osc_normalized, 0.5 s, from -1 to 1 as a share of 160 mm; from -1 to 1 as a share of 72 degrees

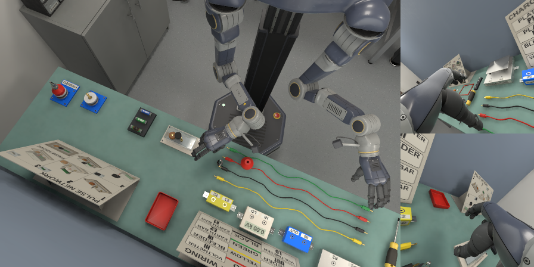R 474 -183 124, 27 -36 -89, 54 -71 45, 77, tips 15 1 125, 24 93 126, 7 93 125, -10 40 66, -21 39 60. L 506 383 192, 46 19 -87, -80 -33 -50, 96, tips 15 12 123, 21 -106 124, 4 -106 125, -13 -107 122, -28 -104 102. Base. Camera 768 -118 1181, -33 -9 -94, -23 97 -2

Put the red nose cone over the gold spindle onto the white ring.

[-0.145, 0.722, -0.080, 0.071, 0.060, 0.086, -0.62, 0.000, 0.000, 0.000, 0.000, 0.000, 0.000, 0.000, 0.000, 0.000, 0.000, 0.000, 0.000, 0.000, 0.000, 0.000, 0.000, 0.002, -0.001, 0.000, 0.000, 0.000, -1.00, 0.000, 0.000, 0.000, 0.000, 0.000, 0.000, 0.000, 0.000, 0.000, 0.000, 0.000, 0.000, 0.000, 0.000, 0.000, 0.000, 0.000, 0.000]
